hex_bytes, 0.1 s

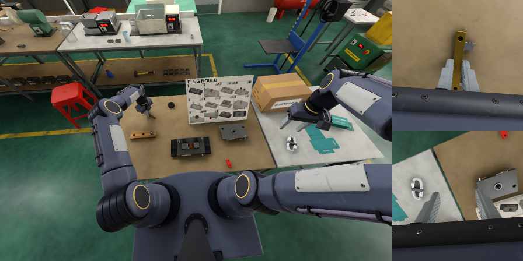R 397 468 287, 0 100 0, -98 0 18, 58. L -349 769 587, -1 100 0, 51 1 86, 13. Base. Camera 786, 0 86 50, 100 0 0

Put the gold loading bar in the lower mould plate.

8008008008008008007977FD7F575B7F57E7800EDA800800800
